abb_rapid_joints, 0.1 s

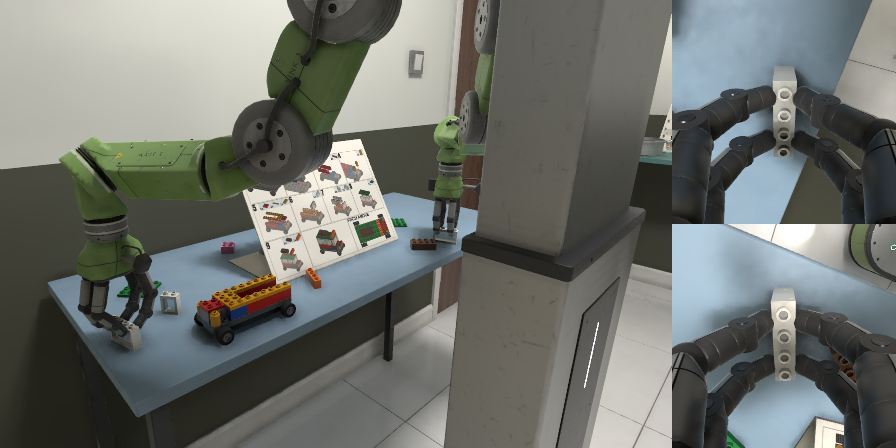R joints 47 -16 30 71 32 -102 -127, 306 -440 39, 0 0 -100, -37 93 0, 10, tips 19 -13 146, 18 13 146, -18 13 146, -18 -13 146. L joints 27 -6 21 72 33 -104 -72, 402 362 42, 0 0 -100, -22 98 0, 10, tips 18 13 146, 18 -13 145, -18 -13 146, -18 13 146. Torso joints 834. Base. Camera -284 539 413, 69 -66 -31, -69 -72 0
T_ROB_R: MoveAbsJ [47.1,-16.2,30.4,70.5,31.6,-102.1,-127.1], vmax, fine, tool0;
T_ROB_R: g_MoveTo 9.7;
T_ROB_R: Set_thumb [18.6,-12.5,146.2];
T_ROB_R: Set_index [18.4,13.2,146.1];
T_ROB_R: Set_middle [-18.4,13.2,146.0];
T_ROB_R: Set_ring [-18.4,-12.5,146.2];
T_ROB_L: MoveAbsJ [27.3,-6.4,20.7,72.1,33.0,-104.4,-71.6], vmax, fine, tool0;
T_ROB_L: g_MoveTo 9.6;
T_ROB_L: Set_thumb [18.1,12.7,145.7];
T_ROB_L: Set_index [18.4,-12.9,145.4];
T_ROB_L: Set_middle [-18.4,-12.6,145.9];
T_ROB_L: Set_ring [-18.4,13.0,145.9];
Set_torso [833.9];
Set_base [0.0,0.0,0.0];

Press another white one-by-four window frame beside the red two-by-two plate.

T_ROB_R: g_MoveTo 0.0;
T_ROB_R: Set_thumb [18.6,2.5,139.2];
T_ROB_R: Set_index [18.4,-7.7,136.2];
T_ROB_R: Set_middle [-18.4,-6.2,137.0];
T_ROB_R: Set_ring [-18.4,7.5,136.3];
T_ROB_L: g_MoveTo 0.0;
T_ROB_L: Set_thumb [18.1,-4.2,137.7];
T_ROB_L: Set_index [18.4,11.8,133.4];
T_ROB_L: Set_middle [-18.4,13.4,132.0];
T_ROB_L: Set_ring [-18.4,-12.9,131.9];
Set_base [-0.1,0.0,0.0];
